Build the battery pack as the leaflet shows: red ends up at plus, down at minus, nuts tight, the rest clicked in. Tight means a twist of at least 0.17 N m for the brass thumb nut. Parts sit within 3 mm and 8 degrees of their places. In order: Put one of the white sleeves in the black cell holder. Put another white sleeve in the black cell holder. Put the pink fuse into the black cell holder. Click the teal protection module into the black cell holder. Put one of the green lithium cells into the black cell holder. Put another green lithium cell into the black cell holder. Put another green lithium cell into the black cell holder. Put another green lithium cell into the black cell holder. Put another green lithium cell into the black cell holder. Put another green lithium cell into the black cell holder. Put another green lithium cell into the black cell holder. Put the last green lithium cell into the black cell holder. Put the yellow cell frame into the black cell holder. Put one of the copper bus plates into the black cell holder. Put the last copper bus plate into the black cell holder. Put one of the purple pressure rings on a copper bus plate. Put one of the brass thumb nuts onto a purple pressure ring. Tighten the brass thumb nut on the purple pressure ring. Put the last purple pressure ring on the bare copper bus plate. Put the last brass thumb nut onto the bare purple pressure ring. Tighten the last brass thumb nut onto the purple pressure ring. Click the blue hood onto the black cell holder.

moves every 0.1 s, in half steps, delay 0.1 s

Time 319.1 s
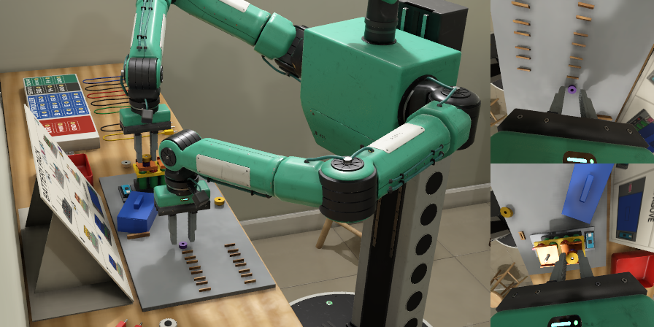C528 R447700645500600500407500464023e451614733 L473719588500600500405500468028e551655538

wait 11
R502498501500508500500
R502498501500536500500
R502498500500564500500
R502498500500578500500
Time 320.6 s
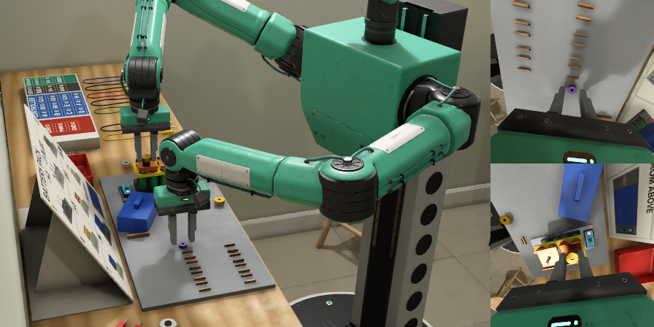C528 R447700645500600500402500480023e451613733 L473719588500600500405500468028e551655538

R502498500500582500500
R502498501500580500500
R504498501500580500500
R504498501500580500500
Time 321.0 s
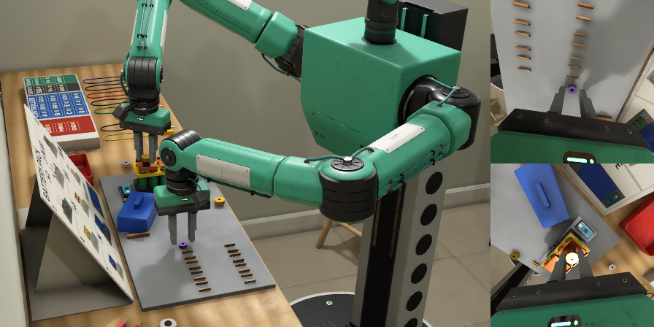C528 R447700645500600500408500539023e453609731 L473719588500600500405500468028e551655538

R504498501500580500500
R504498501500582500500
R504498499502580500500
R504498499502580500500
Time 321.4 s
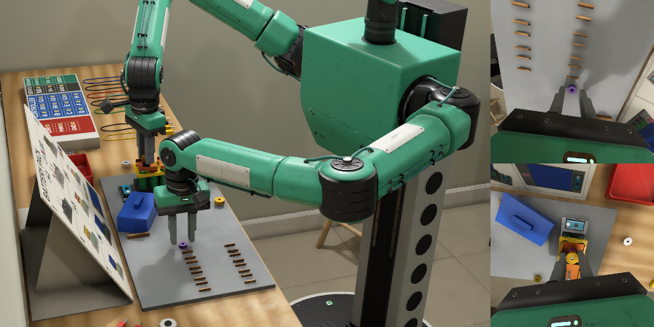C528 R447700645500600500446500584023e455604729 L473719588500600500405500468028e551655538

R504498499500580500500
R504498499500582500500
R502498501500582500500
R502498501500580500500
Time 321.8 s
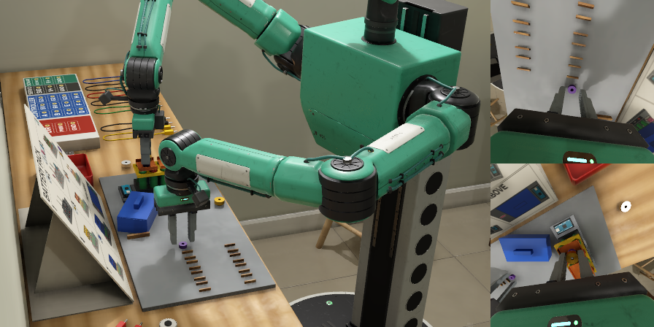C528 R447700645500600500503500600023e458599725 L473719588500600500405500468028e551655538

R504498499500580502500
R504498499500580502500
R504498499500580500500
R504496499500582500500
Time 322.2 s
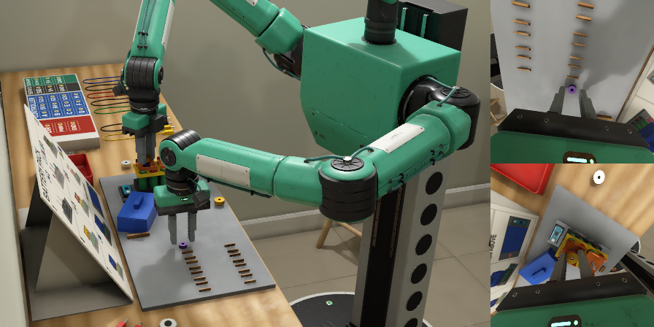C528 R447700645500600500559500581023e462593721 L473719588500600500405500468028e551655538

R502496500500580500500
R502496500500572500500
R502496500500544500500
R502496500500516500500
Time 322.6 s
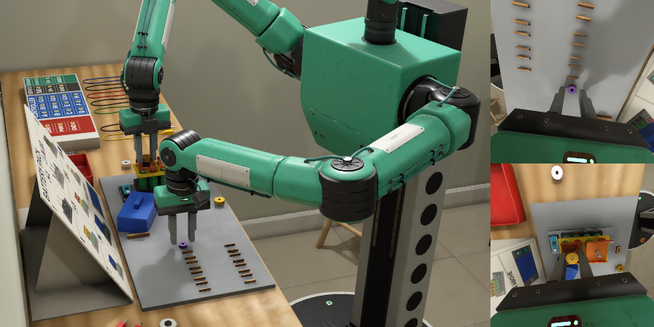C528 R447701645500600500592500539023e462592720 L473719588500600500405500468028e551655538

hold
hold
R502498500500500500515
R502498500500500500513
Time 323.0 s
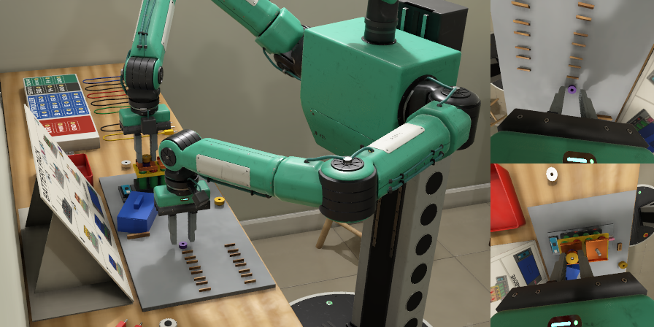C528 R447701645500600500593500536023e462592720 L473719588500600500405500468028e551655538

hold
hold
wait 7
R504498501500494500500
R504498501500472500500
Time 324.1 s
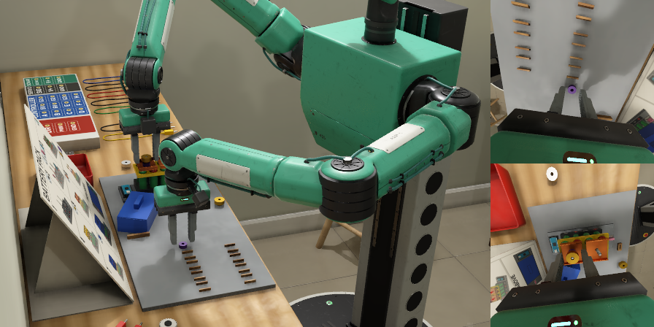C528 R447701645500600500593500536036e462592721 L473719588500600500405500468028e551655538

R502498501500450500500
R502498500500438500500
R502498500500436500500
R504498499500438500500
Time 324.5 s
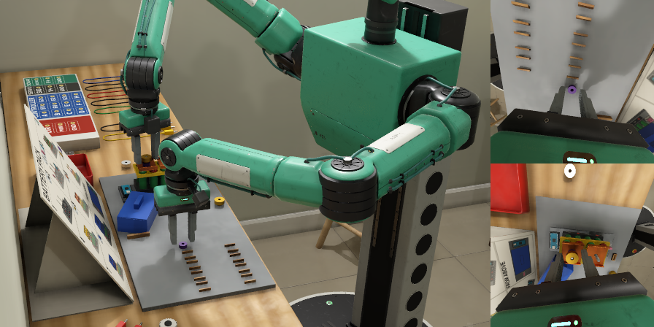C528 R447700645501600500578499563036e460595723 L473719588500600500405500468028e551655538

R504498499500438500500
R502498500500438500500
R502498500500438500500
R502498501500438500500
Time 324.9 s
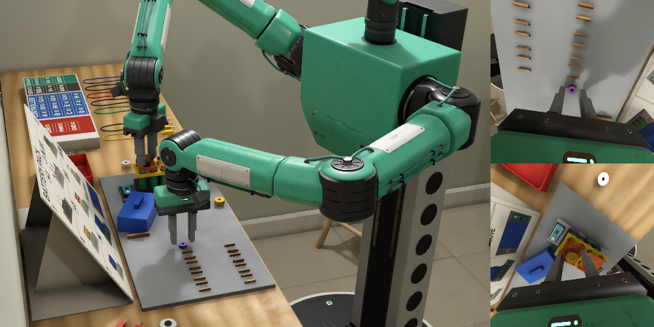C528 R447700645501600500541499591036e457599726 L473719588500600500405500468028e551655538

R502498501500438500500
R502498501500438500500
R502498500500438500500
R502498500500438500500
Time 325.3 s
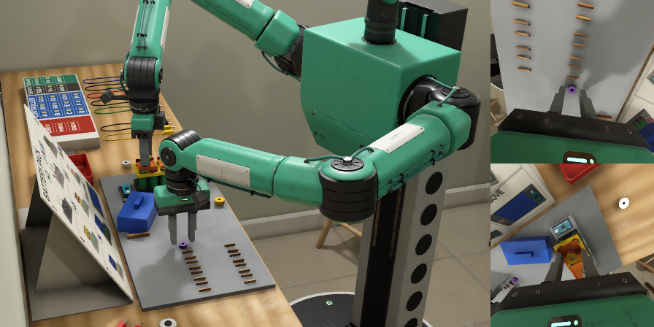C528 R447700645500600500496500600036e456603728 L473719588500600500405500468028e551655538

R502498500500438500500
R502498500500438500500
R504498499500436500500
R504498499500438500500
